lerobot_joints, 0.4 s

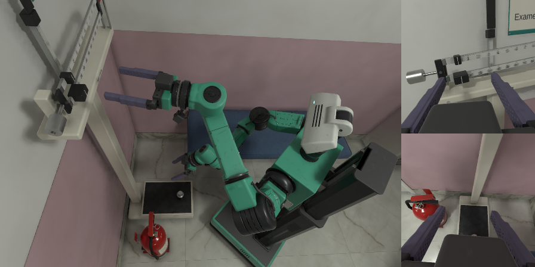R joints 78 -14 -108 74 44 -49 68, 473 276 724, 46 45 -76, 68 -73 -2, 80. L joints 3 135 29 96 62 -60 69, 513 409 1362, 84 54 0, 54 -84 0, 80. Torso joints 590. Camera 119 592 1750, 33 -46 -82, -74 -67 8
{"right_j1.pos": 78.1, "right_j2.pos": -14.3, "right_j3.pos": -108.2, "right_j4.pos": 73.8, "right_j5.pos": 44.3, "right_j6.pos": -49.3, "right_j7.pos": 67.9, "right_grip.pos": 100, "left_j1.pos": 2.7, "left_j2.pos": 135.1, "left_j3.pos": 29.3, "left_j4.pos": 95.6, "left_j5.pos": 62.3, "left_j6.pos": -60.5, "left_j7.pos": 68.6, "left_grip.pos": 100, "t1.pos": 590.4}

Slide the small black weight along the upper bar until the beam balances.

{"right_j1.pos": 77.6, "right_j2.pos": -14.5, "right_j3.pos": -108.8, "right_j4.pos": 73.4, "right_j5.pos": 43.8, "right_j6.pos": -48.8, "right_j7.pos": 68.3, "right_grip.pos": 100, "left_j1.pos": 3.2, "left_j2.pos": 134.2, "left_j3.pos": 28.7, "left_j4.pos": 97.1, "left_j5.pos": 61.2, "left_j6.pos": -60.7, "left_j7.pos": 69.5, "left_grip.pos": 100, "t1.pos": 608.5}
